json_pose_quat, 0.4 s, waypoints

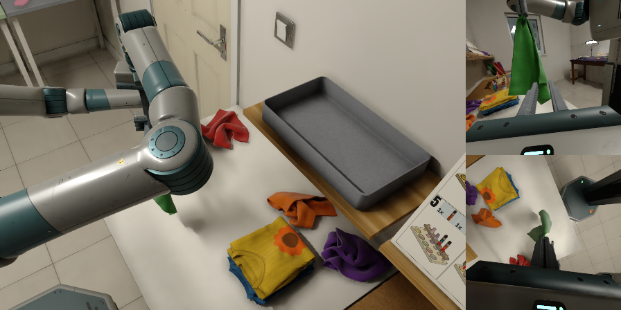R 549 -42 421, 0 0 -100, -82 57 0, 2. L 564 55 217, -45 -89 -4, -89 45 0, 29. Base. Camera 300 -798 1115, 37 58 -73, 84 -54 0
{"right": {"position": [0.549, -0.042, 0.421], "rotation": [0.001, -0.461, 0.887, 0.002], "gripper": 0.002}, "left": {"position": [0.564, 0.055, 0.217], "rotation": [0.590, 0.377, -0.613, 0.365], "gripper": 0.029}, "base": [0.000, 0.000, 0.000]}

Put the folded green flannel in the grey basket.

{"right": {"position": [0.549, -0.043, 0.421], "rotation": [0.001, -0.462, 0.887, 0.002], "gripper": 0.000}, "left": {"position": [0.553, 0.002, 0.212], "rotation": [0.609, 0.348, -0.628, 0.337]}}
